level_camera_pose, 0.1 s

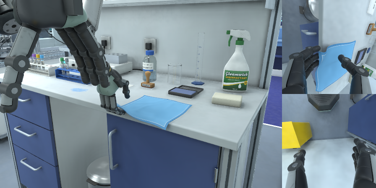R -123 96 332, 0 100 0, 57 0 82, 126, tips 0 -75 145, 23 74 147, 0 74 147, -23 74 147. L -70 284 777, 32 82 48, 47 -57 67, 49, tips 0 34 145, 23 -31 147, 0 -32 147, -23 -32 147. Camera 1176, 0 31 95, 100 0 0
R469524333500600500557500582126t500500500i500500500m500500500r500500500 L482571444532582548547443567049t500500500i500500500m500500500r500500500

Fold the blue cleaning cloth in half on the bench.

L482571444532582548547443567039t500495500i500506500m500505500r500505500
